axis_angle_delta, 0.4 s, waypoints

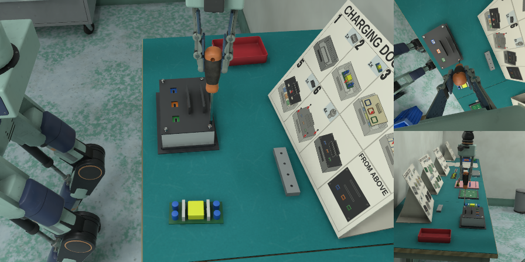R 517 -118 243, 0 -1 -100, 99 -17 0, 31. Base. Camera 435 -707 687, 6 67 -74, 100 -8 0

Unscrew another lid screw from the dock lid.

position: 0.3 -0.1 0.1; rotation: 0.00 -0.01 -1.00 54.3; gripper: 0.0
base: 0.0 0.0 0.0
